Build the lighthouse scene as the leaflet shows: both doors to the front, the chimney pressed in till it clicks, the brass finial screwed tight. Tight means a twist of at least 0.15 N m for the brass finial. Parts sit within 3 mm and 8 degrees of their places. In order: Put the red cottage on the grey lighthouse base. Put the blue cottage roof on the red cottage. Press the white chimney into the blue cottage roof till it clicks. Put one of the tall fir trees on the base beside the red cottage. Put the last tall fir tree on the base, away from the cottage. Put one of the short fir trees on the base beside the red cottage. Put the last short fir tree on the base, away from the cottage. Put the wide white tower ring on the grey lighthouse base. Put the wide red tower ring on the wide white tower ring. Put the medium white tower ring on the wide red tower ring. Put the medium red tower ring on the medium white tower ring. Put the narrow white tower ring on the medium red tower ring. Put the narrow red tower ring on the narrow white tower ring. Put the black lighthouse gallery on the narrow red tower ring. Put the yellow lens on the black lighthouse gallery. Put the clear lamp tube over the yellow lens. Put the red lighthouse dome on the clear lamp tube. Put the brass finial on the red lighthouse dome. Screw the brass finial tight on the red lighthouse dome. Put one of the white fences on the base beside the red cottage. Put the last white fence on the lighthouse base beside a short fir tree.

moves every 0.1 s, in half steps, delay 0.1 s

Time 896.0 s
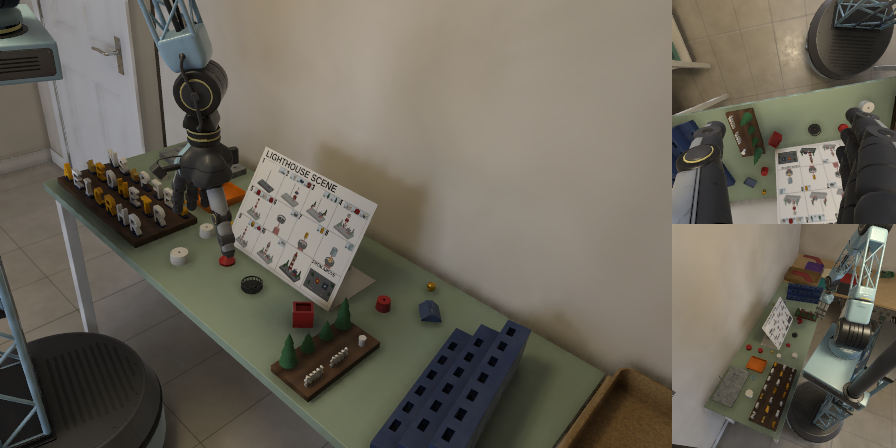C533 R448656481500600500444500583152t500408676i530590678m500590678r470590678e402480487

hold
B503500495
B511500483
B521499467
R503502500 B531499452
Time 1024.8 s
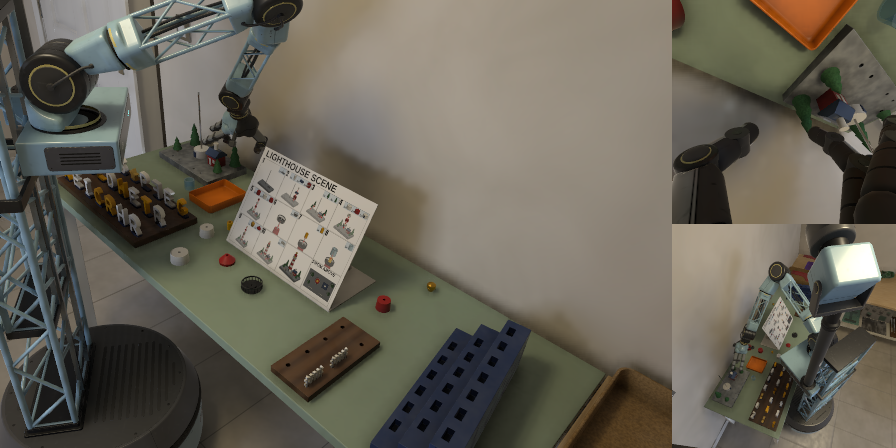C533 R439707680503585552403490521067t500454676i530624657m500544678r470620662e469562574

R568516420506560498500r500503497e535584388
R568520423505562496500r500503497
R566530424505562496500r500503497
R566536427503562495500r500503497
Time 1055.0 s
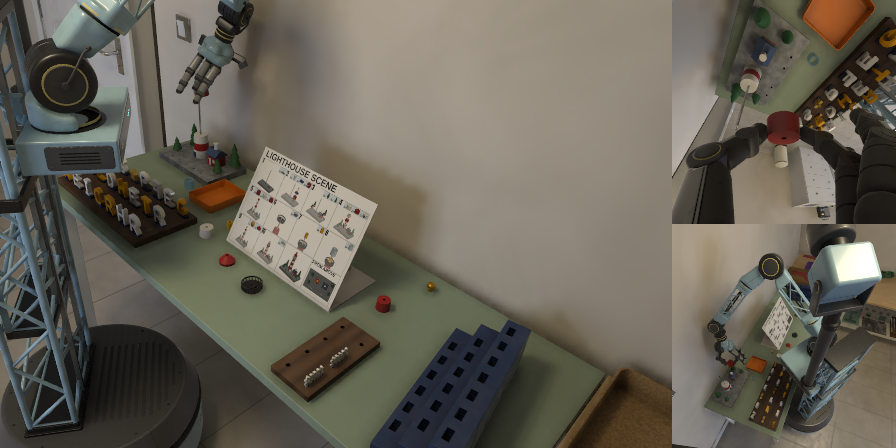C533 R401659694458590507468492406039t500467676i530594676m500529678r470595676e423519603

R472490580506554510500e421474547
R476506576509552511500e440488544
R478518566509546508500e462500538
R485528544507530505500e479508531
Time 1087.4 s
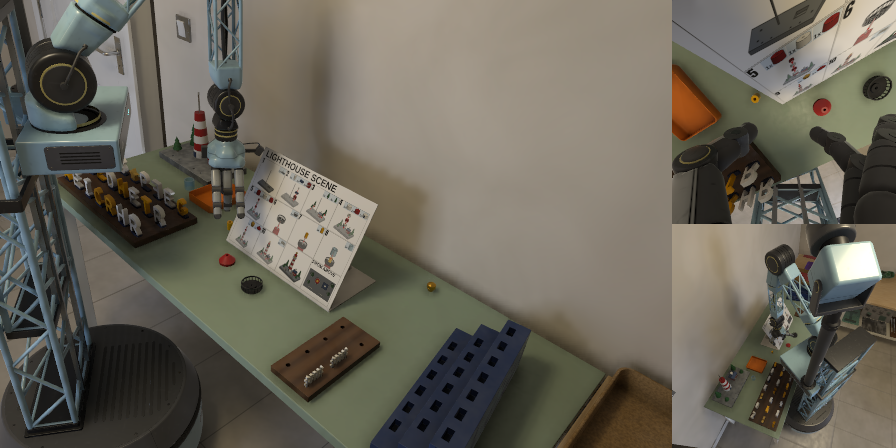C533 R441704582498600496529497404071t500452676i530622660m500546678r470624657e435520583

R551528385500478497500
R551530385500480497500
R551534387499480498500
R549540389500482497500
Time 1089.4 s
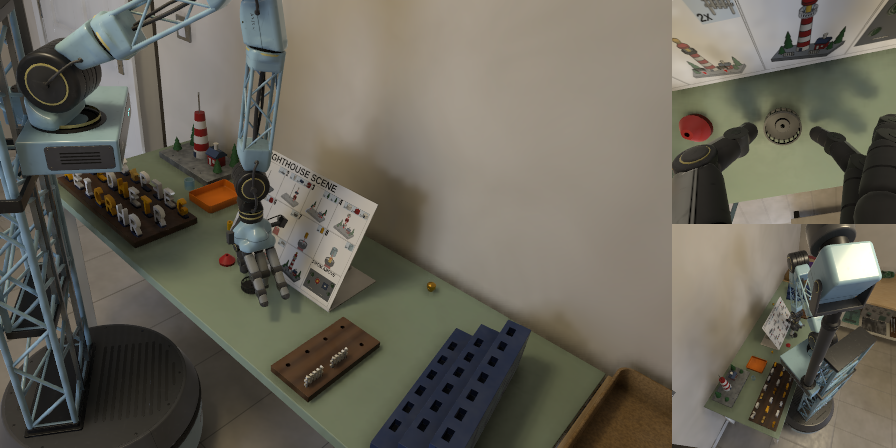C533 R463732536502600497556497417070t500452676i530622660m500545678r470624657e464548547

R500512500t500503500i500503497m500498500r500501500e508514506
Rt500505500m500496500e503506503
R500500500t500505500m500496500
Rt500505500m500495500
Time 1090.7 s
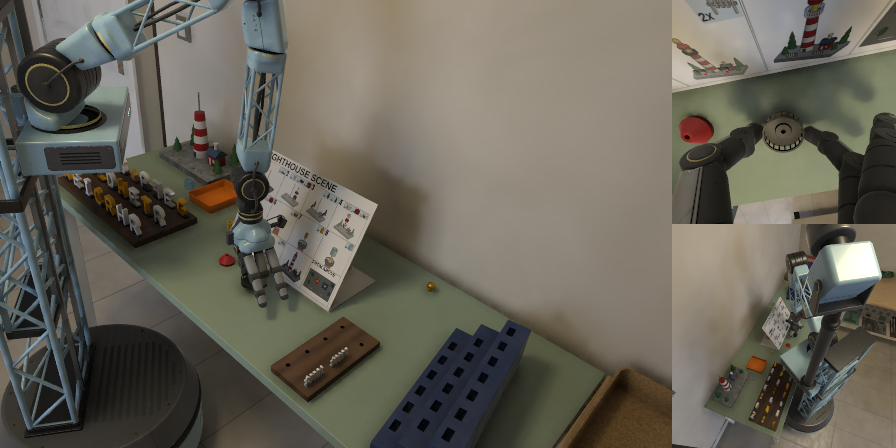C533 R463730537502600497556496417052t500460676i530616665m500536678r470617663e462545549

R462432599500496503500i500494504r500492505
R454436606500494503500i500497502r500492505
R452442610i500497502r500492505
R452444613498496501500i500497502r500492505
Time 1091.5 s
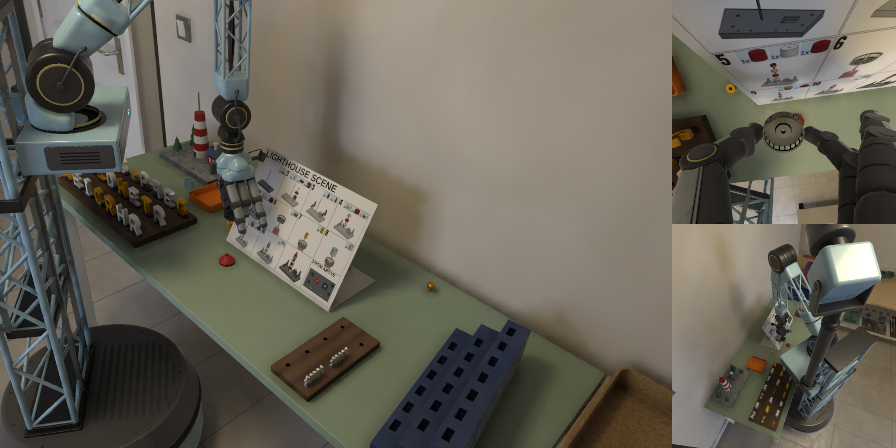C533 R443703582502600496560496420052t500461676i530605672m500536678r470600675e430517588

R451446608501496502500
R450444607501496502500e404454538
R453442607500494500500e406458529
R455442610500494500500e409462520
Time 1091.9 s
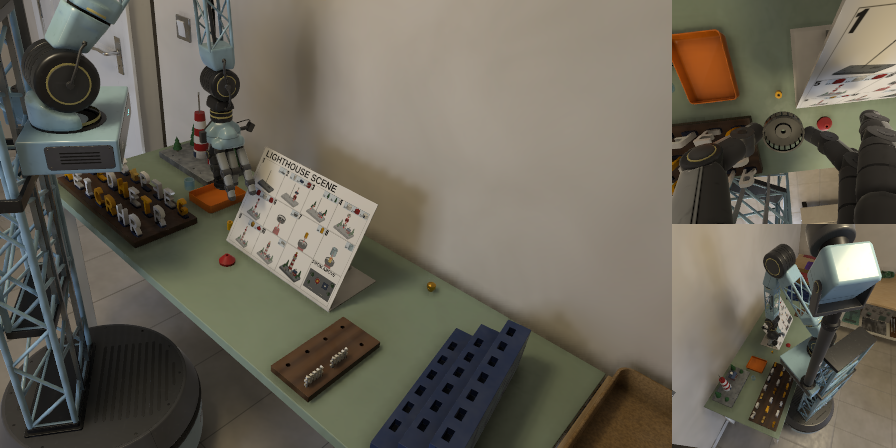C533 R433691605502600497562496422052t500461676i530605672m500536678r470599675e408507598

R452446610501492502500e415468518
R451448611501490502500e422474514
R455450613501486502500
R459452618501484502500
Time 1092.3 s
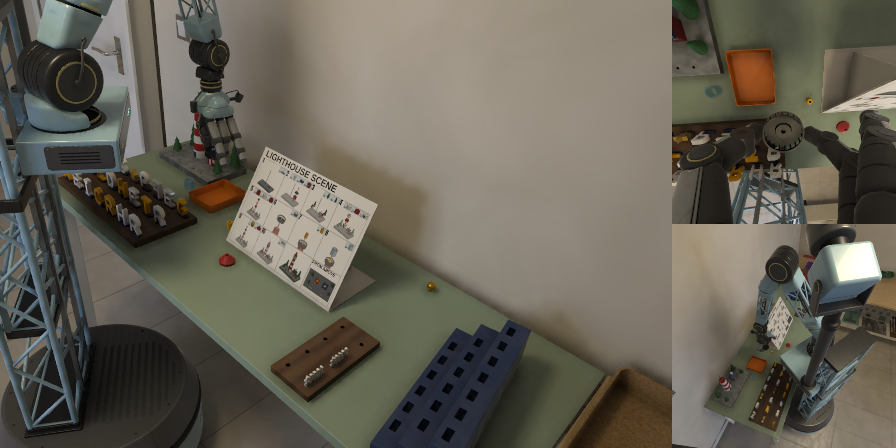C533 R422679628502600497567496426052t500461676i530605672m500536678r470599675e391501601

R460456619501480502500
R462460621500476500500
R464460621500474500500
R464460621501472502500
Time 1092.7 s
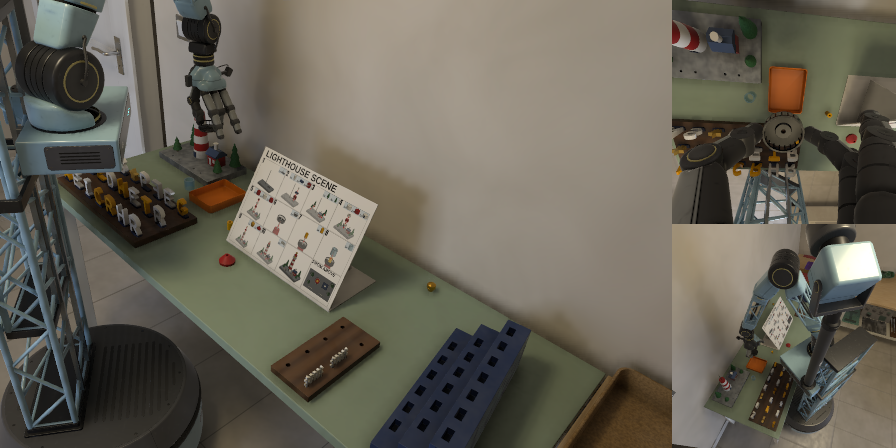C533 R413670653503600497578496437052t500461676i530605672m500536678r470599675e382501605

R463460619501472502500
R463460616501476502500
R463464619501478502500
R467472621503478500500e500524543
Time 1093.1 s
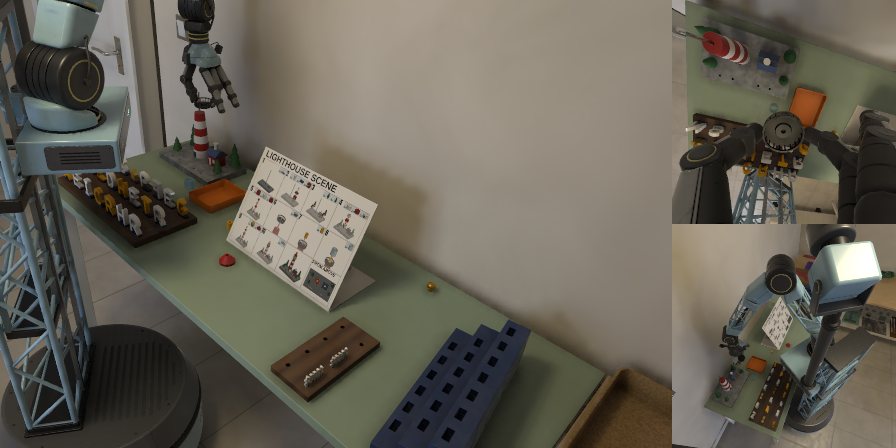C533 R405662678503600497588496453052t500461676i530605672m500536678r470599675e379503612

R466486622503478500500e503532553
R464494621503480500500e500540558
R464506608502484499500e499542559
R474516589502486499500e500540555
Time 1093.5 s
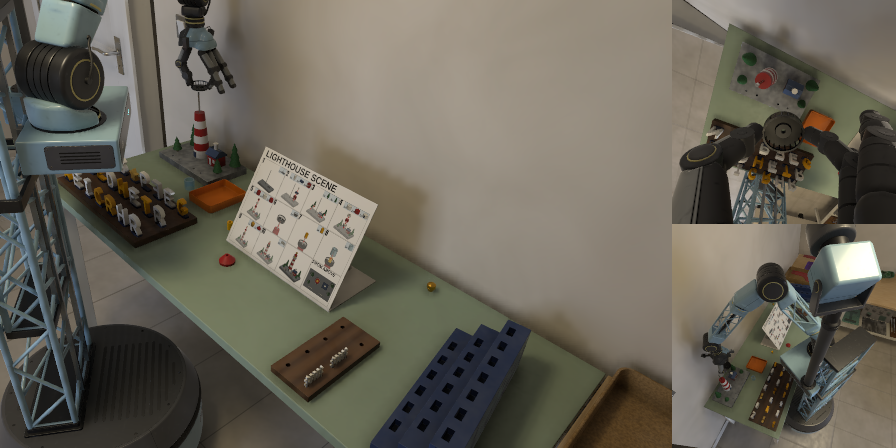C533 R397659704503600498594496467052t500461676i530605672m500536678r470599675e378511624

R485526556e501532544
R494530526503496500500e502524527
R498520507e502512511
R500506500e501502502
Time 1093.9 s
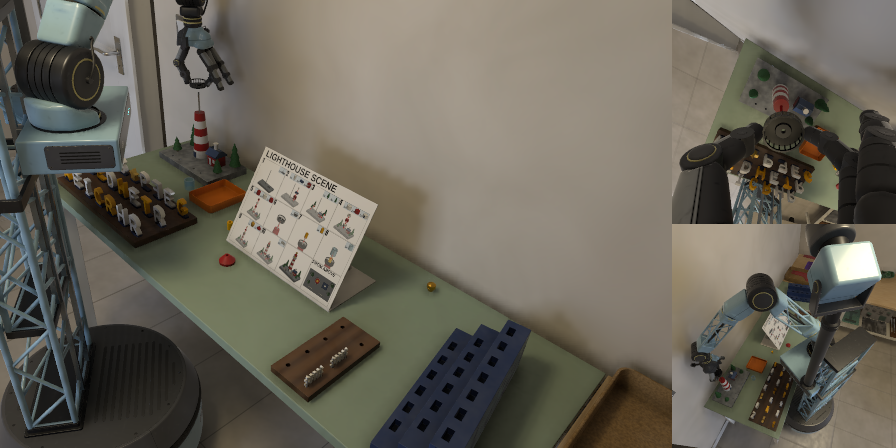C533 R394664715504600498596496472052t500461676i530605672m500536678r470599675e379517631

Re500498500
hold
R500502500
R500506500497500503500
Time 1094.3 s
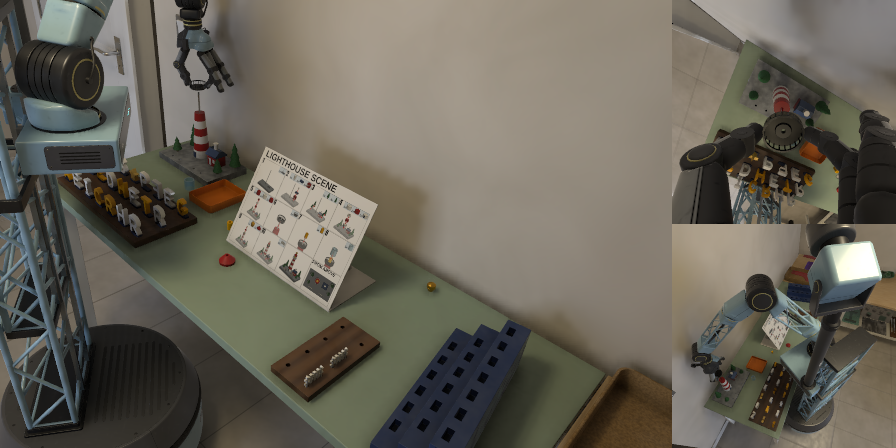C533 R394665715504600499596496472052t500461676i530605672m500536678r470599675e379517631

R501508502494500505500
R503512503494500505500
R503512503
R501510502498500501500
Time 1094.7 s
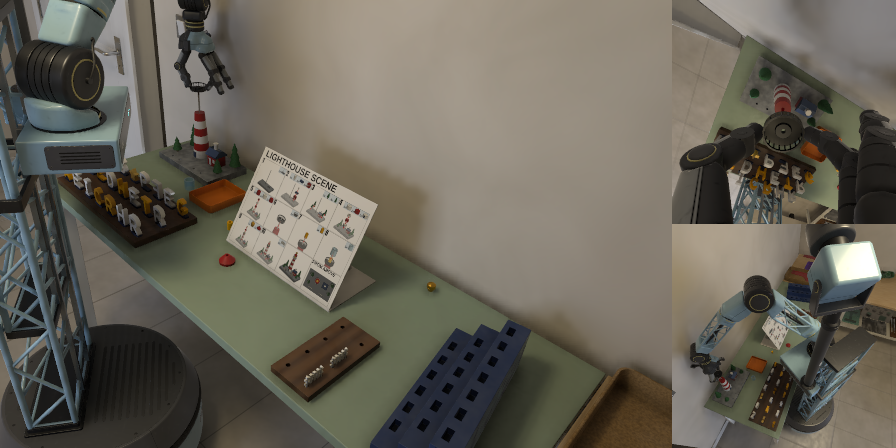C533 R394667715501600495596498472052t500461676i530605672m500536678r470599675e381519633

R500510500
R502512499
R500510497
hold
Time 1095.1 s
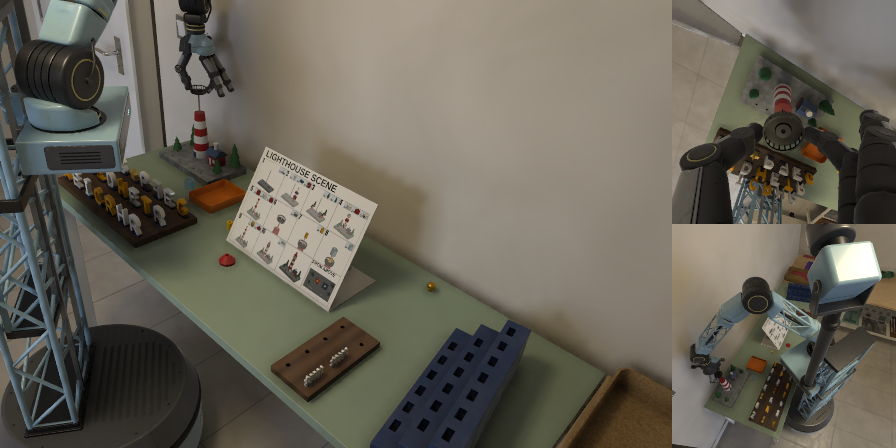C533 R394669715500600495596498472052t500461676i530605672m500536678r470599675e381521635

hold
hold
R500524500
R500550500
R501568502
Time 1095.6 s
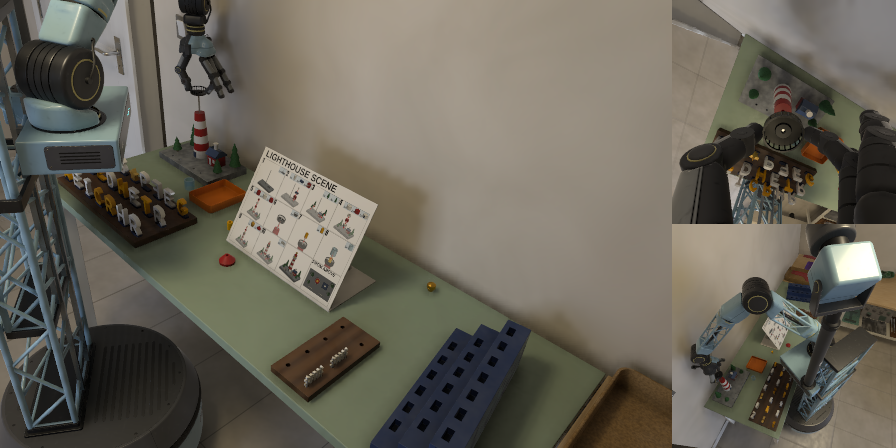C533 R394673715500600495596498472052t500461676i530605672m500536678r470599675e382523637

R500568500
R500552500500500500500
R500534500
R500516500
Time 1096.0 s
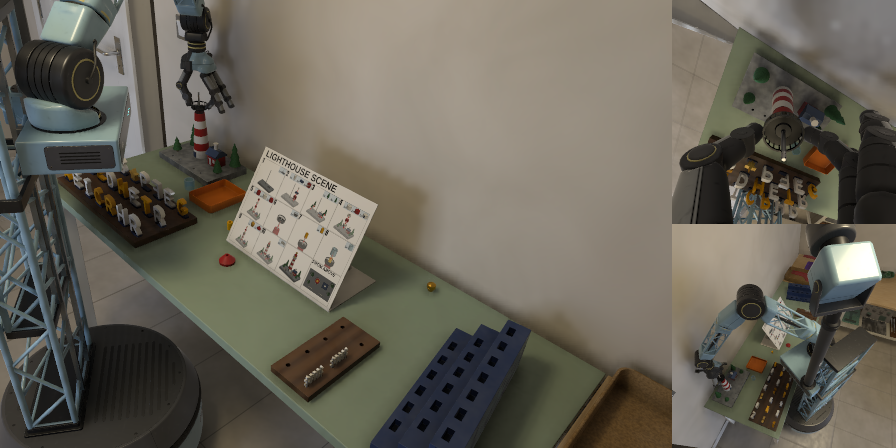C533 R394685715500600494596498472052t500461676i530605672m500536678r470599675e383530643

hold
hold
hold
R500500500500502500500t500505499m500493499
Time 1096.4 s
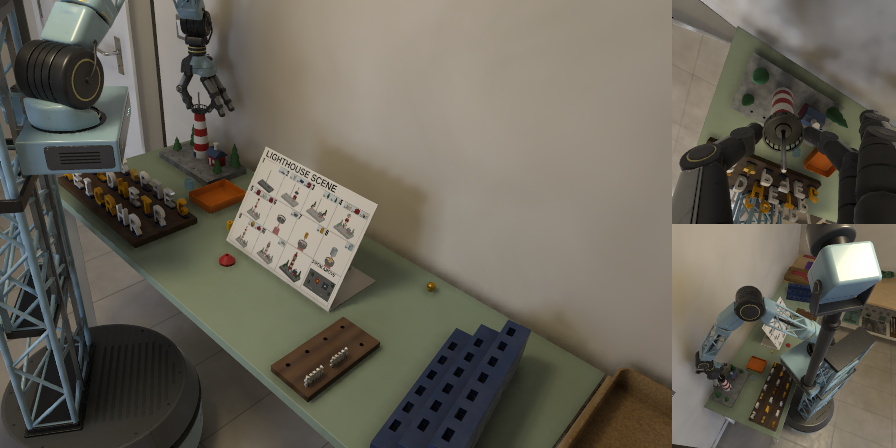C533 R394686715500600494596498472052t500461676i530605672m500536678r470599675e383530643

Rt500502500m500498500
Rt500499500m500501500
R500498500500498500500
Rt500499500m500501500
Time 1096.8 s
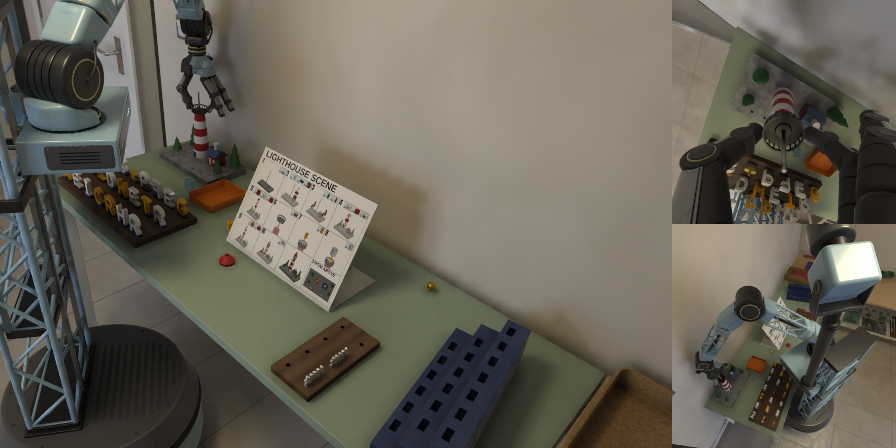C533 R394686715500600494596498472055t500459676i530605672m500537678r470599675e383530643

Rt500499500m500501500
Rt500496500m500503500
Rt500493500i500506496m500506500r500508495
Rt500495500i500510493r500514491
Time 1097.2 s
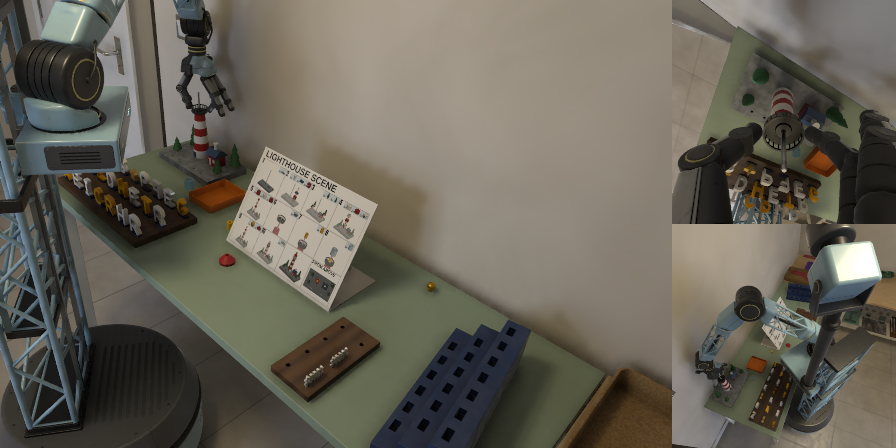C533 R394686715500600494596498472060t500457676i530606671m500540678r470600674e383530643

Ri500514490r500515490
R502496499i500513490m500502500r500515489
R503480495r500513490
R504464486500498500500i500506495
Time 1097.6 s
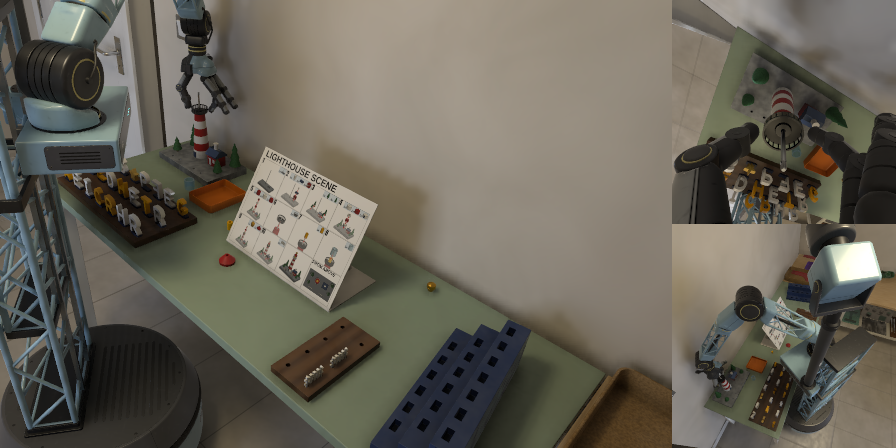C533 R394685715500600494596498472066t500454676i530621660m500543678r470619662e383529642

R514464461498490501500
R526476432496482501500t500502500i500502498m500498500r500503498
R538496406493476501500t500505500m500495500
R540512391493472501500t500509500i500501499m500492500
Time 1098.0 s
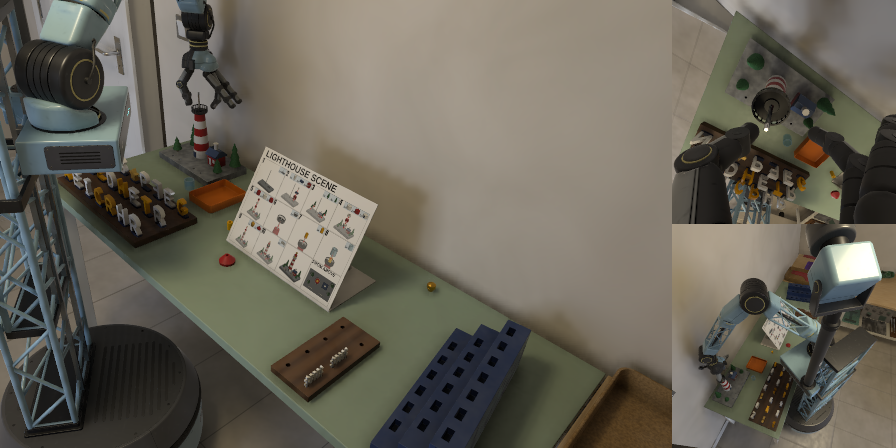C533 R399680703501600492599498484064t500455676i530623659m500542678r470625657e386522634

R544524385493470501500t500511500m500489500
R545528387493470501500t500512500m500488500e539486466
R545532387492470499500t500501500m500498500e537492473
R543534388492470499500t500505499i500500499m500494499r500499500
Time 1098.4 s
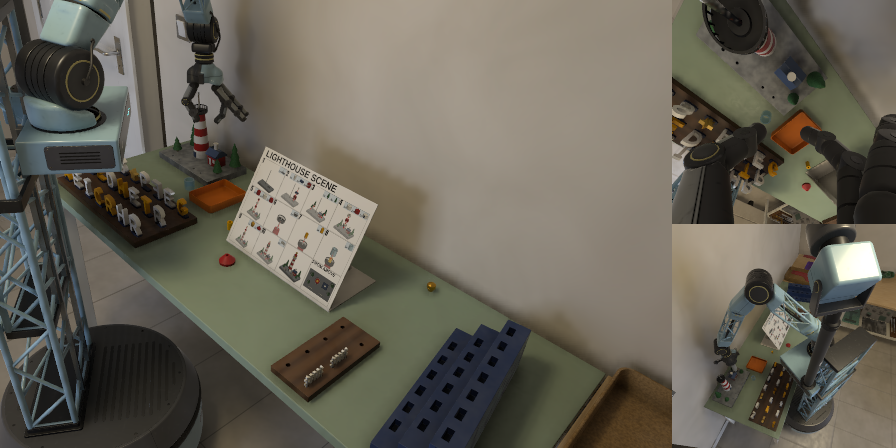C533 R409686679503599488600498506041t500466676i530622659m500531678r470623659e393518627

R543536388490470498500t500502500i500502498m500498500r500502498
R542540387490470498500t500505500m500496500
R539540389490466498500t500504500m500497500
R538540391490462495500t500502500r500503497
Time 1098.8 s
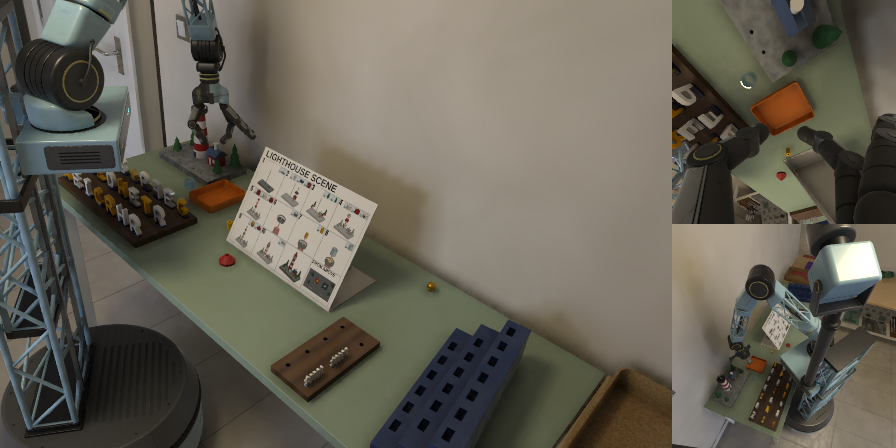C533 R417693658507598484597498526037t500468676i530621660m500528678r470621660e397518625

R538542388490460495500t500505499i500500499m500492498r500499500
R535544388490462495500t500499500i500503497m500501500r500503497
R534544396492466494500t500503500i500503497m500497500r500503497
R534540407493468492500t500500501i500503497m500503501r500503497e457536561
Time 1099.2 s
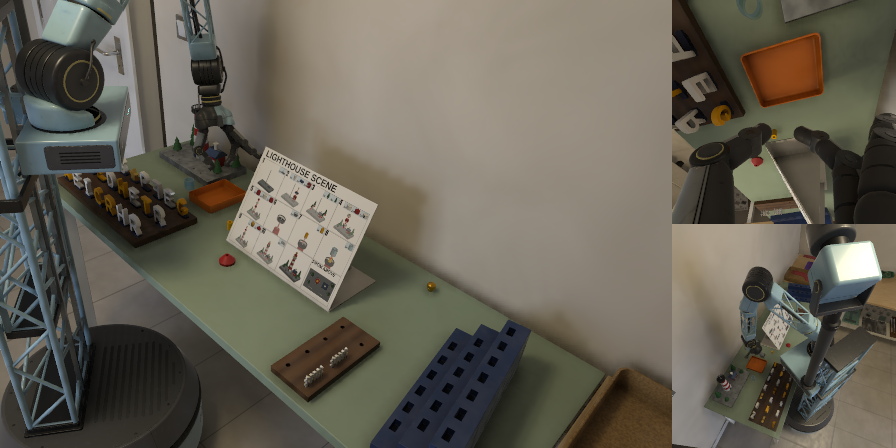C533 R427703632515597481584498555031t500471675i530619662m500525677r470619662e397523630

R528536420493470492500i500503497r500503497e442546574
R523532435495474494500i500503497r500503497
R519530446495478494500i500503497r500504497
R518528450495480494500e411582593
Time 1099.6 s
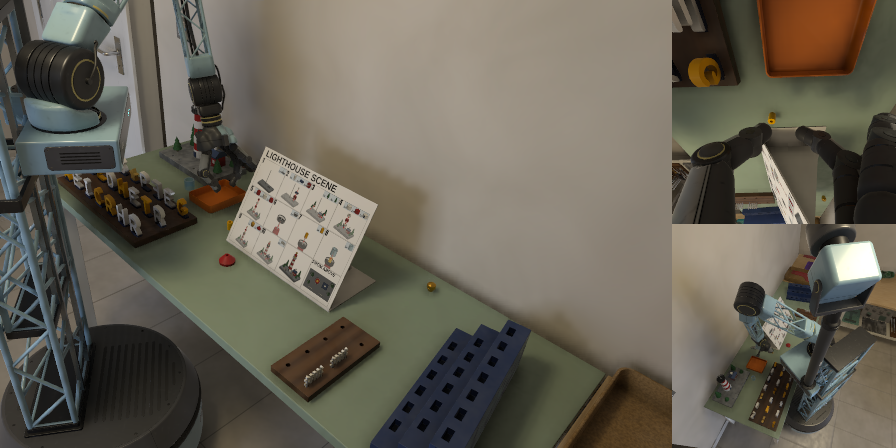C533 R432711617522596481571498570032t500471676i530617664m500526678r470617664e385534646

R519532452496482493500e424594587
R521538450496482493500r500505496e438606581
R519542455496482493500i500506495r500505496e451612572
R511540467498486494500r500504496e475592551
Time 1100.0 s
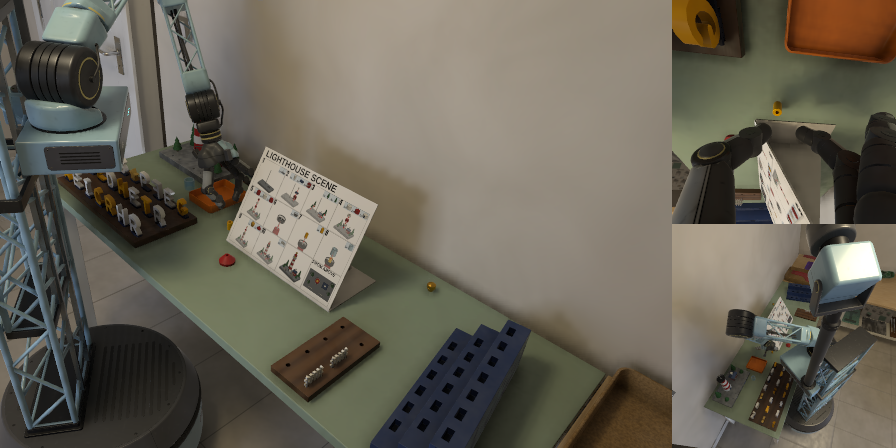C533 R436718607528594482561497579032t500471676i530616665m500526678r470622659e373554661

R507536481e488568535
R503522492i500505496r500503497e492540518
R500508497500498500500i500505496
Ri500505496
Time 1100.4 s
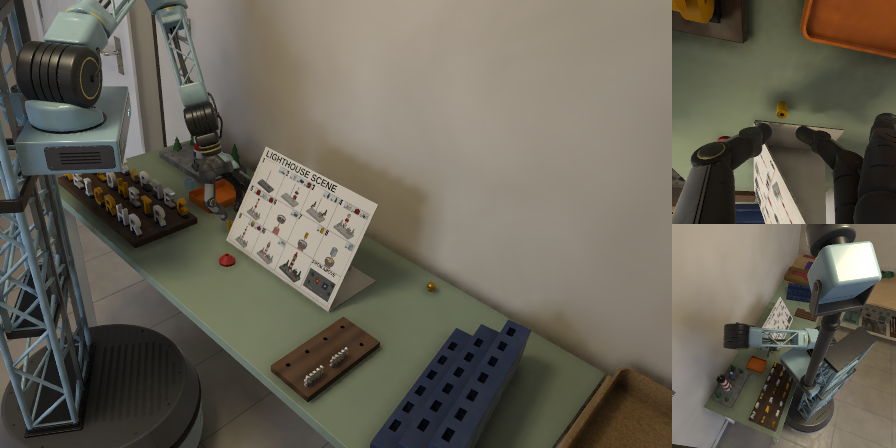C533 R437723605530594482558497581032t500471676i530620661m500526678r470622659e372563666

R499500498500500500500i500504496
Ri500503497
R498514501
R499528498
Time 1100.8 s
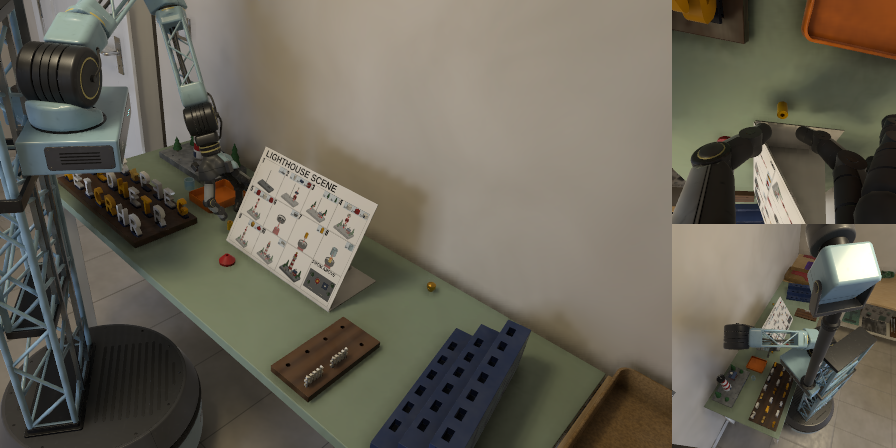C533 R437724605530594482558497581032t500471676i530624657m500526678r470623659e371564666

R499536498
R500534500t500503500m500499501r500502498
R500528500t500502499m500500501
R499522498t500505499i500498502m500495499r500500499
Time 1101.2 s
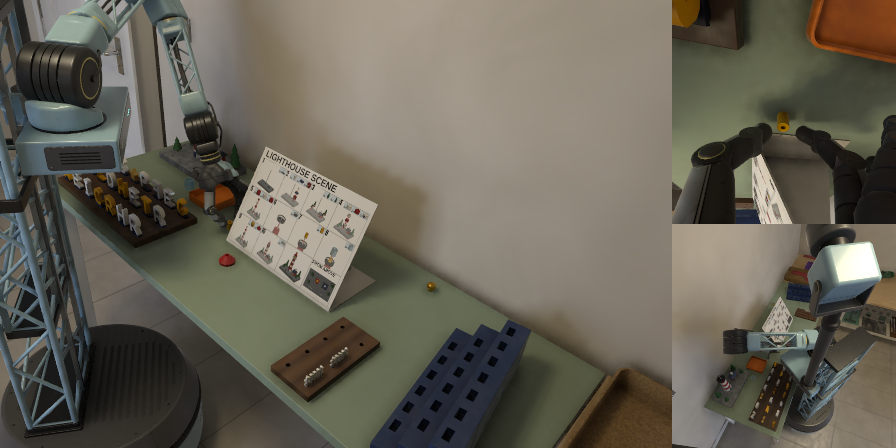C533 R437731605530594482558497581030t500473676i530624657m500526678r470622659e372573669

R497512500t500502500i500501500m500498500r500503497
Rt500505500m500495500
R500502500t500504500m500496500
Rt500505500m500495500r500504496
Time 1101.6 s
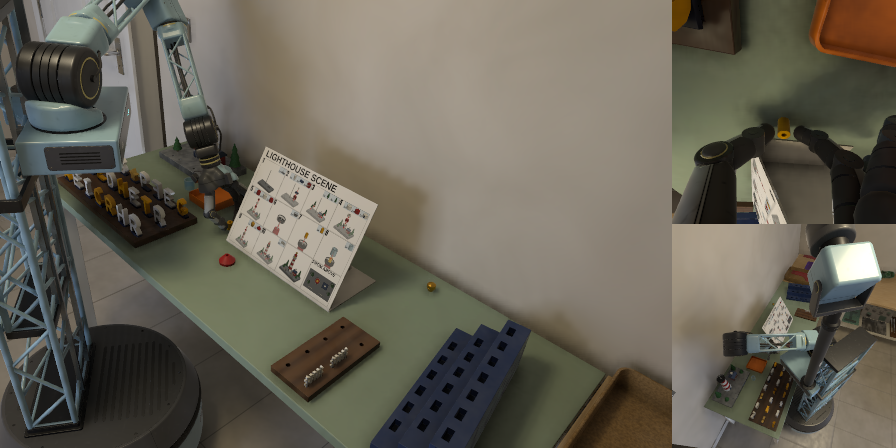C533 R436733605530594482558497581022t500477676i530624657m500522678r470621660e371575670

Rt500505500m500495500
Rt500505500m500495500
Rt500502500m500499500
Rt500502499i500499500m500495498r500504496
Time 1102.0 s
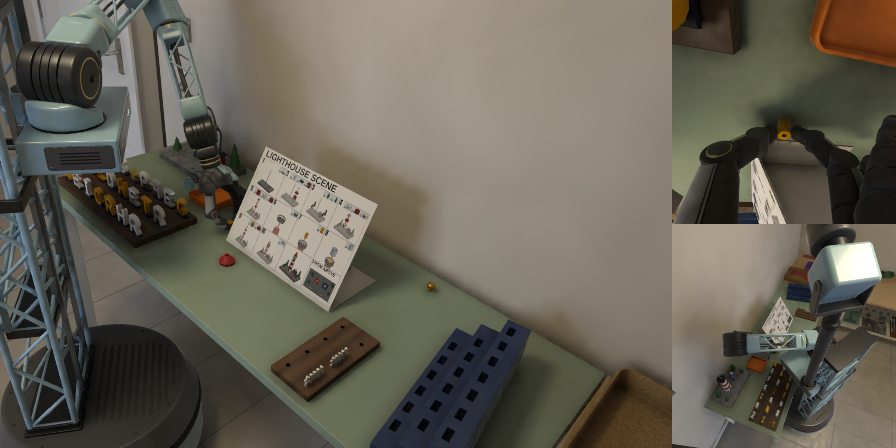C533 R437733605530594482558497581015t500480676i530624658m500519679r470620661e371576670

R500496500t500504498i500496503m500491496r500501500
R498474507500498500500t500505498i500492507m500490496r500496503
R495450515500496500500t500506498i500492506r500493505e480438483
R483434538500492500500i500494504r500492506e461414473
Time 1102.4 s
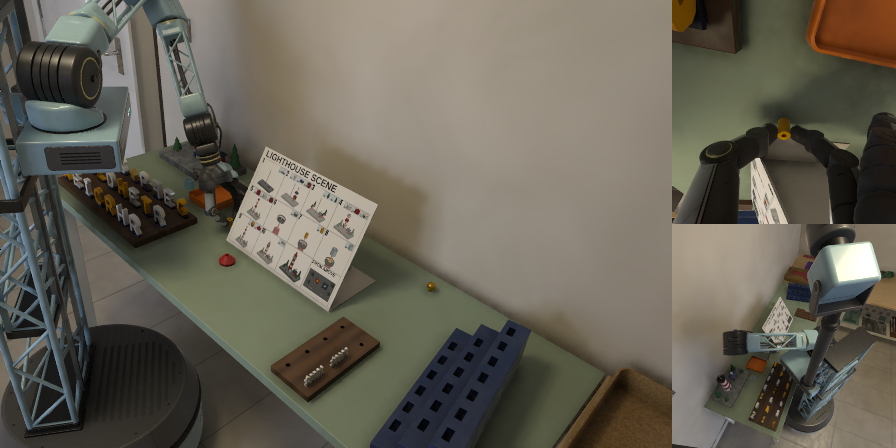C533 R436730606530594483557497582014t500481676i530616665m500517678r470617663e371573669

R473428560500488500500i500495504r500492505e449396462
R470428576500486500500i500493505r500492505e454384450
R470430579500484500500i500493505r500492505e466384439
R470430582500484500500i500497502r500492505e478386432
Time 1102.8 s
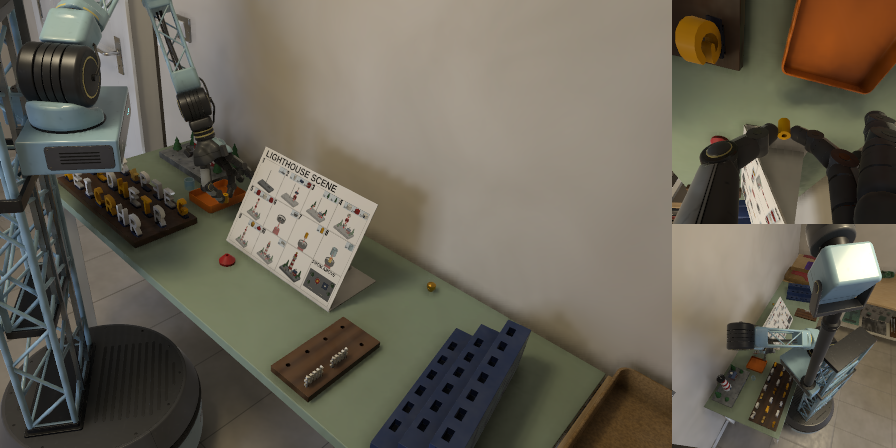C533 R430713621532594486549497587013t500481676i530607671m500517678r470606671e360546658

R467430587500482500500i500501499r500492504
R465432591498482501500
R463434598498480501500
R464432605500478500500r500496502
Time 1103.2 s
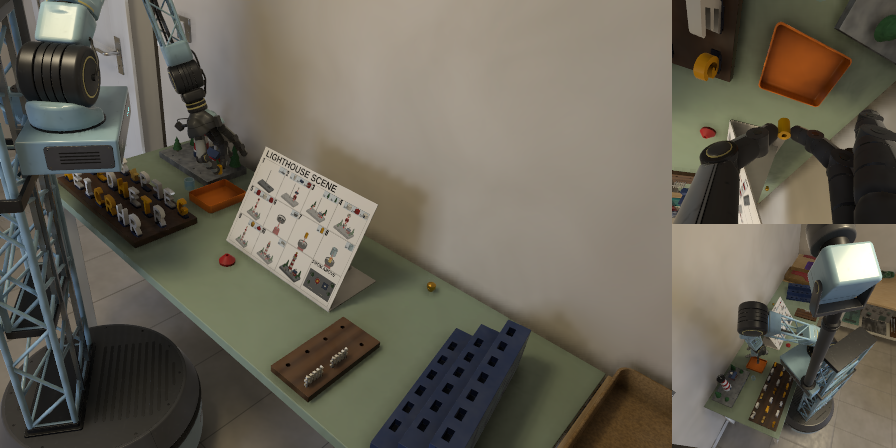C533 R422699640533594490536497593013t500481676i530604673m500517678r470598675e361524642

R462430609500476500500
R462430609500476500500
R463428604500476500500
R460426601501478502500
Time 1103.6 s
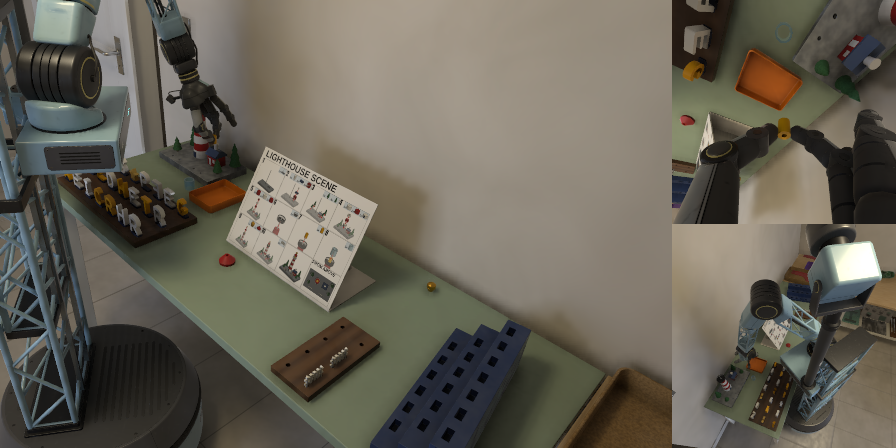C533 R414683663535594496519497598013t500481676i530603673m500517678r470595676e365512627

R457424600501478502500
R461422602500478500500
R461422605500478500500
R460426609500476500500
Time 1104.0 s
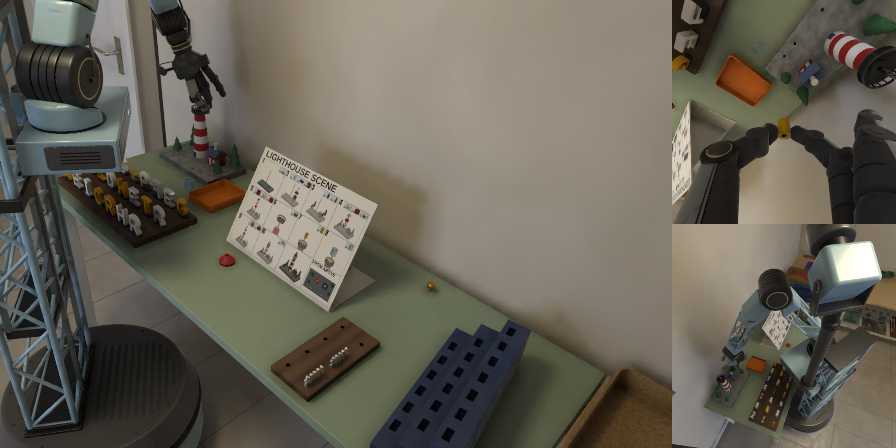C533 R406669681535594501505497600013t500481676i530603673m500517678r470595676e366507620

R458438610501474502500
R457456609501472502500
R460486601500472500500
R467512587500474500500
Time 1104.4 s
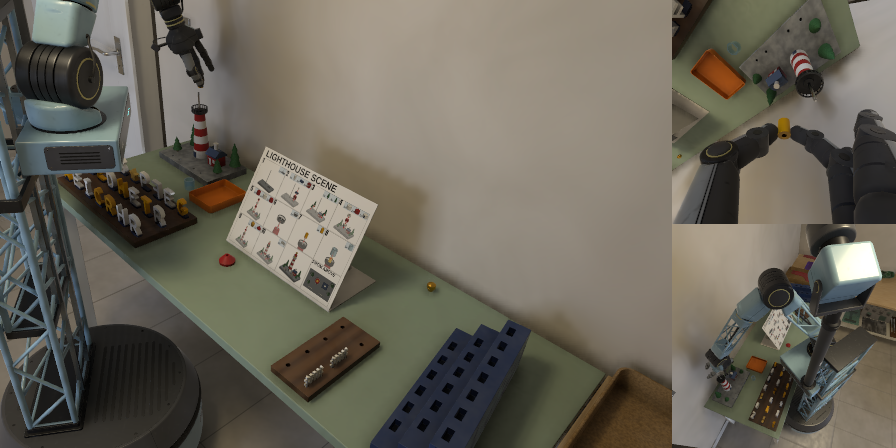C533 R396657704534594508486497599013t500481676i530603673m500517678r470595676e367506620

R478530557501482502500
R490534528503492500500
R495524507
hold
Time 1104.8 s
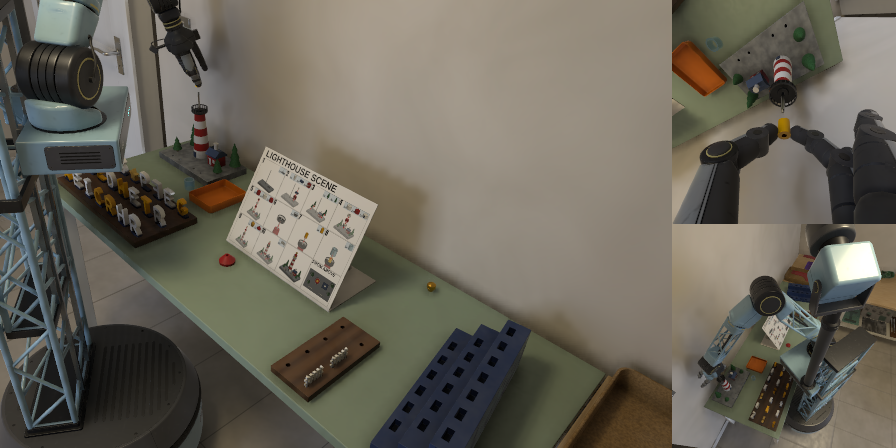C533 R392663715533594511476497597013t500481676i530603673m500517678r470595676e367513629

hold
hold
hold
R502508499
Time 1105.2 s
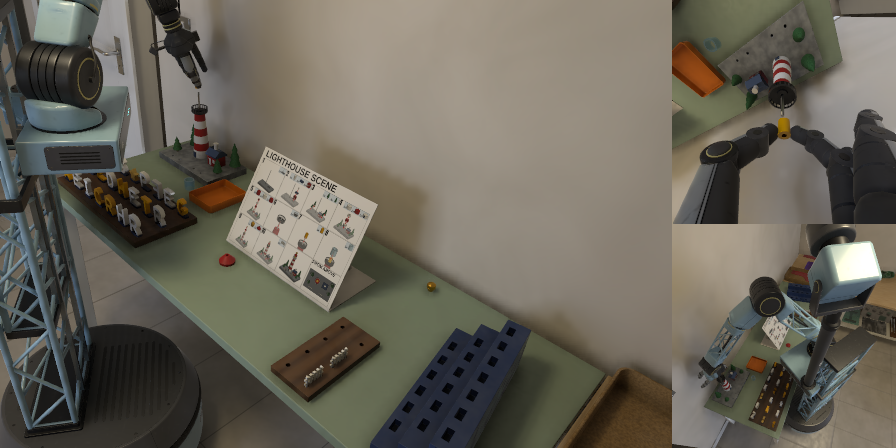C533 R392664715533594511476497597013t500481676i530603673m500517678r470595676e367513629

R503518495
R502524496
R500524497
R499530498
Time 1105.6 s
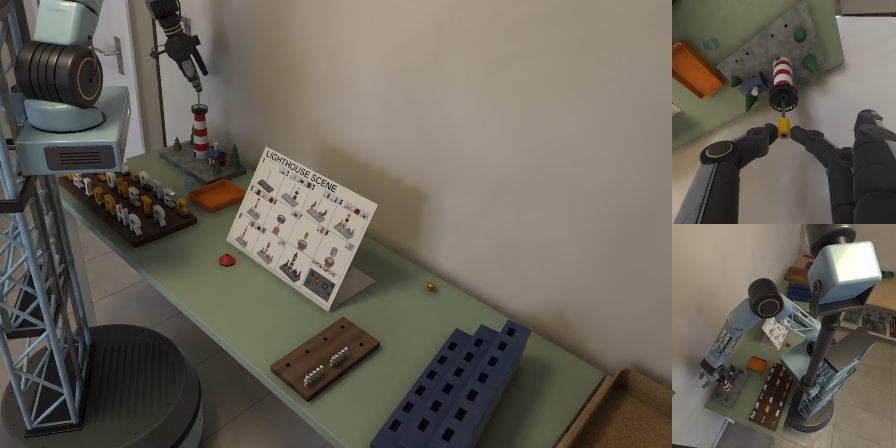C533 R392668714533594511476497597013t500481676i530603673m500517678r470595676e366515631

R499540498
R500552500
R500556500
R499548498
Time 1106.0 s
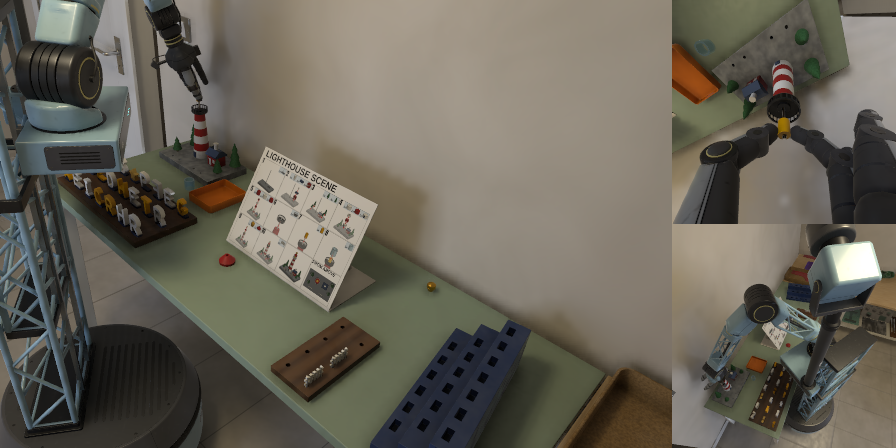C533 R392678714533594511476497597013t500481676i530603673m500517678r470595676e365520637

R500534500
R500516500500498500500
hold
hold
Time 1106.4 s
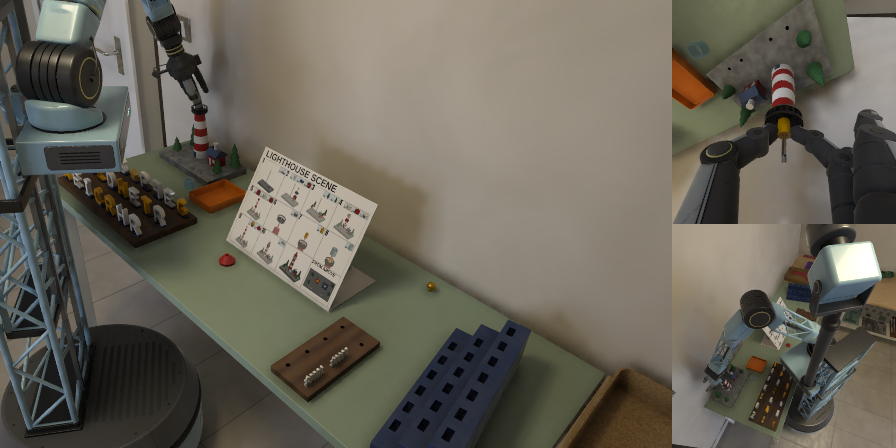C533 R392683714533594511475497597013t500481676i530603673m500517678r470595676e365523640

hold
R499500498500502500500t500503499i500502499m500496499
Rt500501500i500501500m500499500
Rt500499500m500501500
hold
